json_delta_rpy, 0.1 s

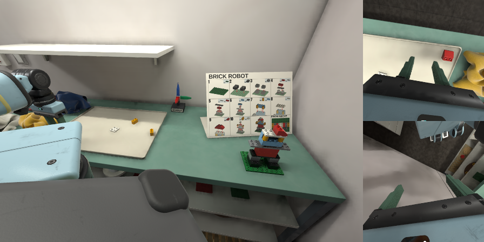R 270 -310 326, 0 0 -100, 0 100 0, 110. L -35 739 81, -1 -1 -100, -71 70 0, 46. Base. Head 60 33. Camera 178 77 427, 41 73 -55, 87 -49 0

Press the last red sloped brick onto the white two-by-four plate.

{"left": {"position": {"x": -17.1, "y": 12.9, "z": -3.7}, "rotation": {"roll": -0.1, "pitch": 0.1, "yaw": 0.8}}}
